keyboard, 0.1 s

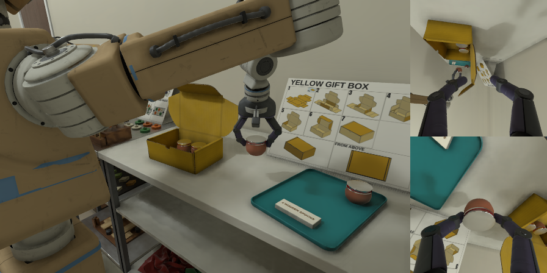R 135 250 647, 9 94 33, -97 1 25, 48, tips 0 -32 145, 0 32 146. L -194 164 1040, 74 51 -44, 47 6 88, 43, tips 0 30 146, 0 -30 147. Base. Camera 1178, -1 33 94, 100 3 0

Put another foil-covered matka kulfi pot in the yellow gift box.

R> a18 r1 w16 x15 L> x1
